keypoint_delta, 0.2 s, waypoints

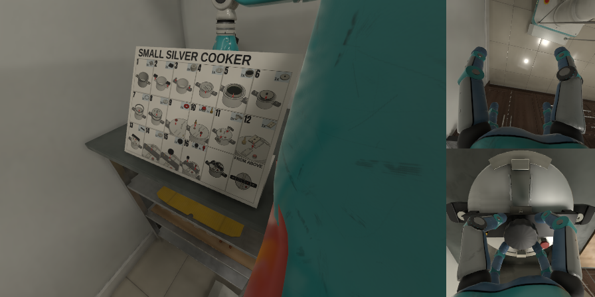R 8 132 579, 0 100 0, 35 0 -94, 63, tips 0 -38 123, 38 0 123, 0 38 123, -38 0 123. L -344 146 -231, 0 100 0, 87 0 50, 126, tips 0 73 123, 73 0 123, 0 -73 123, -73 0 123. Base. Head -60 38. Camera 295, 0 62 79, 100 0 0

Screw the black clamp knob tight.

R500500500503500496499500504t500502500i498500500m500498500r502500500 L500500500 B500500500 E501500
